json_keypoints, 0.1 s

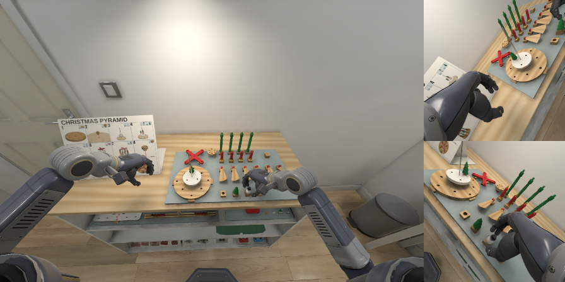R 428 -160 58, -7 16 -98, 91 41 0, 33, tips 15 23 124, 24 72 125, 6 71 125, -10 40 66, -21 39 60. L 425 266 152, 0 0 -100, -90 43 0, 40, tips 15 -19 124, 24 -74 125, 6 -74 125, -10 -40 66, -21 -39 59. Base. Camera 116 1 619, 74 0 -67, 1 -100 0
{"right": {"points": [436.9, -178.8, 176.1, 403.9, -170.6, 57.9, 452.6, -148.5, 57.9], "thumb": [15.0, 22.8, 124.2], "index": [23.6, 71.6, 125.2], "middle": [6.2, 70.9, 125.2], "ring": [-10.0, 40.4, 66.1], "little": [-21.5, 39.3, 59.6]}, "left": {"points": [424.7, 265.6, 271.8, 397.7, 278.6, 151.7, 452.1, 252.7, 151.8], "thumb": [14.7, -19.0, 124.2], "index": [23.9, -73.9, 125.5], "middle": [6.3, -74.5, 125.2], "ring": [-9.9, -40.0, 65.9], "little": [-21.4, -39.0, 59.5]}, "base": [0.0, 0.0, 0.000]}

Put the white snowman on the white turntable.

{"right": {"points": [436.8, -178.6, 175.6, 405.9, -169.4, 57.4, 450.6, -149.1, 57.5], "thumb": [15.0, 26.8, 124.2], "index": [23.6, 68.6, 125.2], "middle": [6.2, 67.0, 125.1], "ring": [-10.0, 40.4, 65.3], "little": [-21.3, 39.3, 59.3]}, "left": {"points": [424.6, 265.7, 271.8, 397.5, 278.8, 151.8, 452.0, 252.9, 151.8], "thumb": [14.8, -18.9, 124.2], "index": [23.9, -73.3, 125.5], "middle": [6.2, -73.8, 125.0], "ring": [-9.9, -40.1, 65.6], "little": [-21.3, -39.1, 59.1]}}
